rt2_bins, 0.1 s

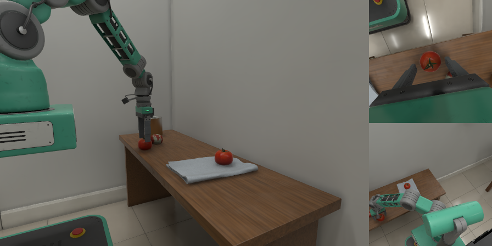R 467 331 59, 0 -1 -100, 0 100 -1, 83. Camera 179 -619 288, 46 87 -17, 89 -47 -1

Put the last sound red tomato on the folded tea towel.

0 128 128 121 130 127 128 79
